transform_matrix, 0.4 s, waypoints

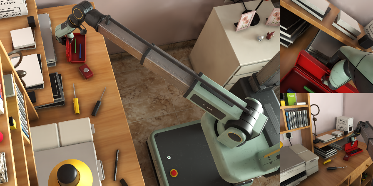R 668 -620 824, -12 3 -99, 98 -15 -12, 0, tips 16 41 122, 21 56 125, 4 56 124, -12 55 122. Camera 716 258 2142, -22 -37 -90, -95 27 12
matrix: 0.150 0.981 -0.121 0.668 0.989 -0.148 0.028 -0.620 0.010 -0.124 -0.992 0.824; gripper: 0.000; thumb: 0.016 0.041 0.122; index: 0.021 0.056 0.125; middle: 0.004 0.056 0.124; ring: -0.012 0.055 0.122

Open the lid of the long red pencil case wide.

matrix: 0.142 0.978 -0.151 0.669 0.990 -0.139 0.028 -0.620 0.006 -0.154 -0.988 0.821; thumb: 0.016 0.047 0.120; index: 0.021 0.051 0.123; middle: 0.004 0.055 0.124; ring: -0.012 0.054 0.122
